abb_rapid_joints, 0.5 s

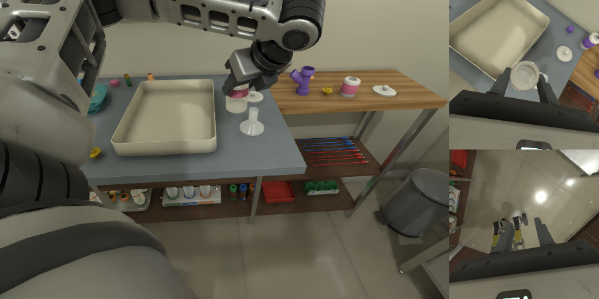R joints 123 52 -96 91 -69 110 -137, 432 -278 272, 0 0 -100, -2 -100 0, 42. L joints 119 48 -114 110 74 -108 126, 455 332 176, 21 64 -74, 95 -31 0, 52. Torso joints 377. Base. Head 42 43. Camera 102 56 395, 54 49 -68, 67 -74 0
T_ROB_R: MoveAbsJ [123.1,51.7,-96.0,90.9,-68.7,109.6,-136.9], vmax, fine, tool0;
T_ROB_R: g_MoveTo 41.9;
T_ROB_L: MoveAbsJ [119.1,47.6,-114.4,110.4,74.3,-108.1,126.3], vmax, fine, tool0;
T_ROB_L: g_MoveTo 51.9;
Set_torso [376.9];
Set_base [0.0,0.0,0.0];
Set_head [42.0,43.0];

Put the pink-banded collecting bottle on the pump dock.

T_ROB_R: MoveAbsJ [123.0,51.6,-96.0,90.7,-68.8,109.5,-137.1], vmax, fine, tool0;
T_ROB_L: MoveAbsJ [118.9,47.4,-114.4,110.3,74.4,-108.1,126.4], vmax, fine, tool0;
T_ROB_L: g_MoveTo 41.9;
Set_base [-129.0,-17.9,15.4];
Set_head [41.9,43.0];
